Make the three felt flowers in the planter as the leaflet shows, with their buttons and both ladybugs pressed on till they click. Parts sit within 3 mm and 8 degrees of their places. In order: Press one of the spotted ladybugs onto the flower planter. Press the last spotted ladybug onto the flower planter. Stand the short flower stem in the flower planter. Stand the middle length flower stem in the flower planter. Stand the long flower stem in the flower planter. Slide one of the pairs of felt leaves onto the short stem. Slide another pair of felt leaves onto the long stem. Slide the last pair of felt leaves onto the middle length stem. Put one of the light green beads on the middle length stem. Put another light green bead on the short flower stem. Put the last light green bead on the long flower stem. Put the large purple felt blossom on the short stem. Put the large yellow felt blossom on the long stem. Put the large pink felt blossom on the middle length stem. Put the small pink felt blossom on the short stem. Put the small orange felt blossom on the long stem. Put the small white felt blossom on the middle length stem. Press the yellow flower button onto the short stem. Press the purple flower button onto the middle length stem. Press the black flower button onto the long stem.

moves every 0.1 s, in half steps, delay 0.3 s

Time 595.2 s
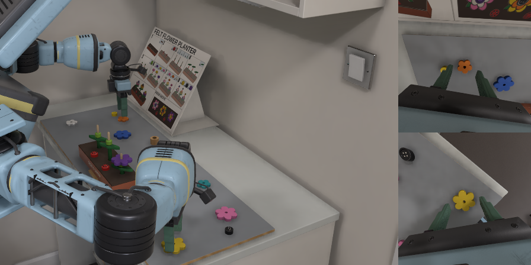C526 R487688494500600500482500402068e472623419 L433686671500600500534500406054e362624641

R500510500
hold
hold
hold
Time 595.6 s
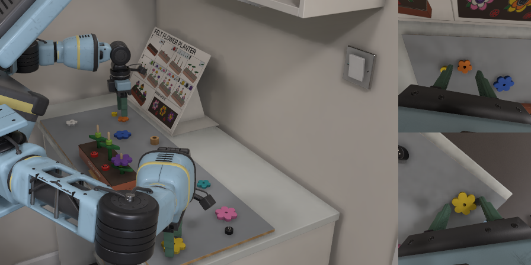C526 R487692494500600500482500402068e473623420 L433686671500600500534500406054e362624641

R500500500500502500495
hold
R500500500500500500495
R500500500500498500495
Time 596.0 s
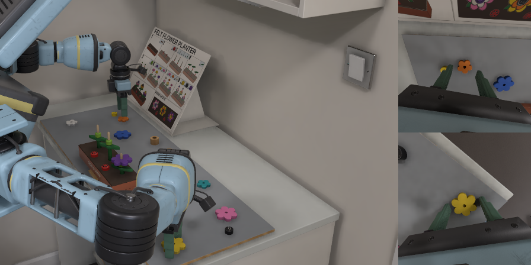C526 R487692494500600500481500402068e473624420 L433686671500600500534500406054e362624641

hold
R500500500500500500495
hold
R500500500500500500495
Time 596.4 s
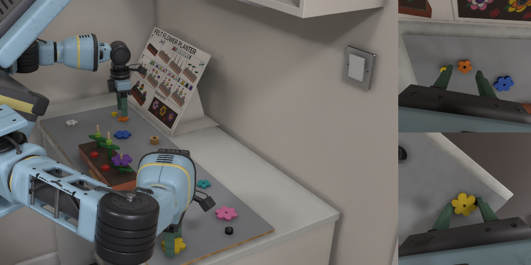C526 R487693494500600500481500402058e473624420 L433686671500600500534500406054e362624641

hold
R500500500500500500495
hold
hold
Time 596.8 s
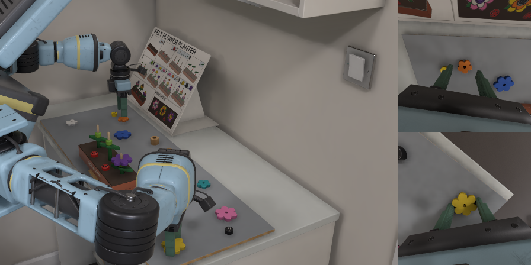C526 R487693494500600500481500402052e473624420 L433686671500600500534500406054e362624641

R500488500
R500476500
R500460500
R500444502
R499424504
R497410508500500500500
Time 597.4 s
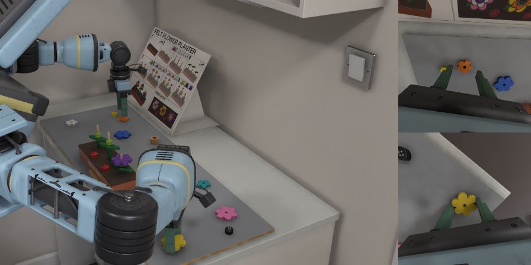C526 R487689494500600500481500402052e473623420 L433686671500600500534500406054e362624641

R487410520e512472518 Le500498500
R477420537500498500500
R466438558500496500500
R458458573500494502500
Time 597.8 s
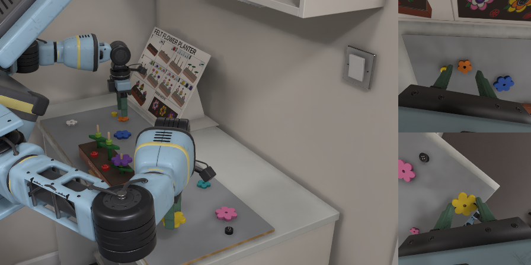C526 R486672496500600500481500402052e472621419 L433686671500600500534500406054e362624641

R453474580500494500500e537456580
R450486582500494500500
R448490584500494500500
R450492586502494500500
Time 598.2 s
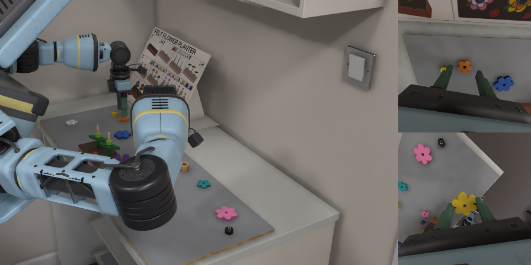C526 R479660509500600500484500401052e479613430 L433686671500600500534500406054e362624641

R451494588502494500500e519468599
R451496588502494502500
R452494586500494500500
R450494586500494500500e498474603
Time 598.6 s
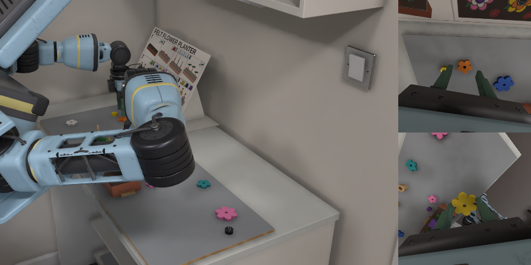C526 R467658527501600500489500401052e486605450 L433686671500600500534500406054e362624641

R450492586502494500500
R451492588502494500500
R451492588500494500500e478486598
R452490586500492500500
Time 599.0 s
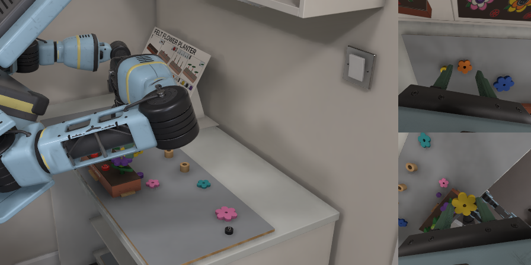C526 R457656546500600499493499400052e487599473 L433686671500600500534500406054e362624641

R450490582502494500500
R453492578502494500500
R461496565e467492566
R469498550502496500500
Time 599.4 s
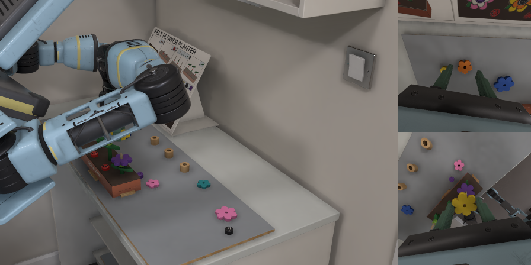C526 R446654565500600499499499400052e482596495 L433686671500600500534500406054e362624642

R479508533
R487518520500498500500
R494522511
R497518504
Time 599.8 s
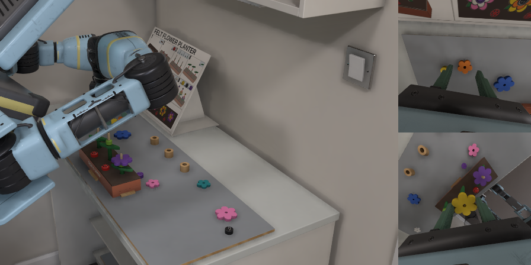C526 R438654578500600500502500400052e475595510 L433686671500600500534500406054e362625642

R500514500
R502510498
hold
hold
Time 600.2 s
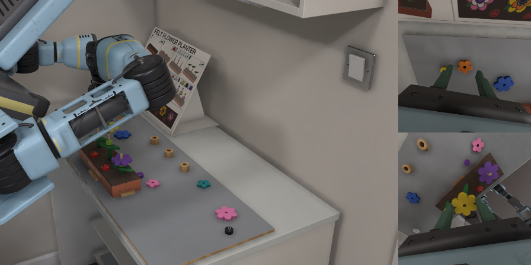C526 R437658580500600500502500400052e474597513 L433686671500600500534500406054e362624642

hold
R500504500
R500506502
R500508502
R500508502
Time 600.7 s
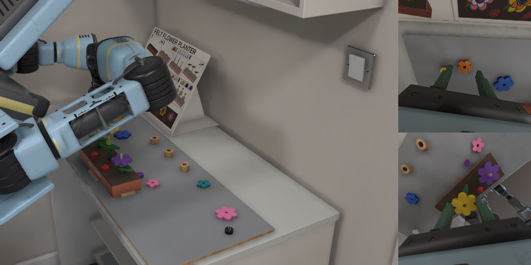C526 R437659580500600500502500400052e474598513 L433686671500600500534500406054e362624642

R500508500
R500506500
R500506500
R500506500
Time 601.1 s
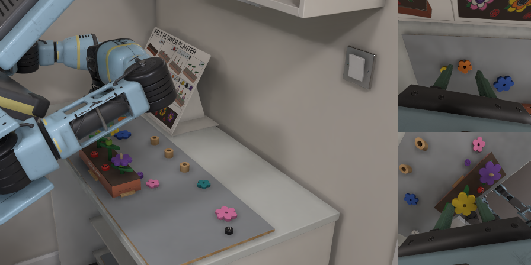C526 R437660580500600500502500400052e474599514 L433686671500600500534500406054e362625642

R500506500
R500506500
hold
hold
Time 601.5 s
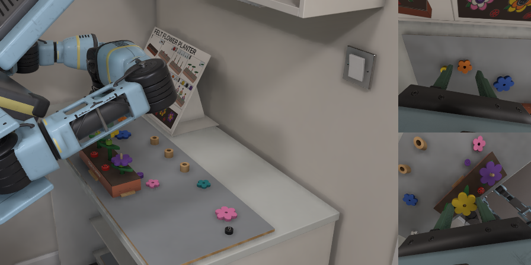C526 R437662580500600500502500400052e475599514 L433686671500600500534500406054e362625642

hold
R500504500
R500508500
R500512500
R498514500
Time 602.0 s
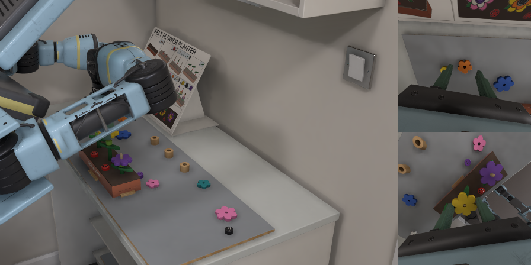C526 R437662580500600500502500400052e475600514 L433686671500600500534500406054e362624642

R500512498
R500510498
R500506500
R500506502
